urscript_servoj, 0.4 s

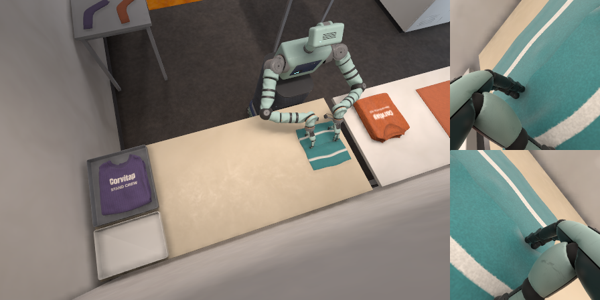R joints 65 39 -56 103 60 -98 98, 565 -78 18, 2 0 -100, 100 4 2, 81, tips 14 -5 103, 17 88 104, 3 90 105. L joints 59 40 -50 105 59 -99 93, 565 108 17, 2 0 -100, -100 3 -2, 81, tips 13 6 102, 18 -90 104, 4 -90 105. Torso joints 185. Base. Camera 941 -860 1430, -32 12 -94, 29 96 3
servoj([1.1289, 0.6729, -0.9785, 1.7895, 1.0385, -1.7085, 1.7042]) # right
rq_move(0) # right
set_thumb([0.014, -0.005, 0.103]) # right
set_index([0.017, 0.088, 0.104]) # right
set_middle([0.003, 0.090, 0.105]) # right
servoj([1.0358, 0.7067, -0.8728, 1.8278, 1.0229, -1.7231, 1.6248]) # left
rq_move(0) # left
set_thumb([0.013, 0.006, 0.102]) # left
set_index([0.018, -0.090, 0.104]) # left
set_middle([0.004, -0.090, 0.105]) # left
set_torso([0.185])
set_base([0.000, 0.000, 0.0000])

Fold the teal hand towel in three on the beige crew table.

servoj([1.1348, 0.6739, -0.9746, 1.7901, 1.0470, -1.7144, 1.7044]) # right
set_index([0.017, 0.090, 0.104]) # right
servoj([1.0412, 0.7074, -0.8692, 1.8311, 1.0331, -1.7327, 1.6279]) # left
set_thumb([0.014, 0.006, 0.102]) # left
